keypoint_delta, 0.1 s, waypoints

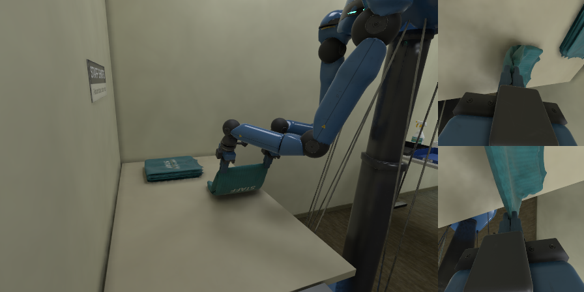R 247 387 1057, -12 94 32, -32 -34 88, 6. L 30 387 979, -12 94 32, -32 -34 88, 7. Base. Camera 571, 1 27 96, 100 -3 0

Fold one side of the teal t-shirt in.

R492477522499499503502502495 L490477523503502496500499504 B500500500
